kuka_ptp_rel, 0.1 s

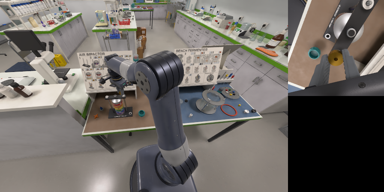R joints -31 33 71 0 76 -104, 483 255 272, 0 0 -100, 71 70 0, 26. Torso joints 528. Base. Head -6 49. Camera 19 146 751, 65 -7 -75, -11 -99 0

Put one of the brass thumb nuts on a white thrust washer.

PTP_REL {A1 0.23, A2 0.11, A3 0.09, A4 0.00, A5 -0.20, A6 -0.23}
GRIP(16.9)
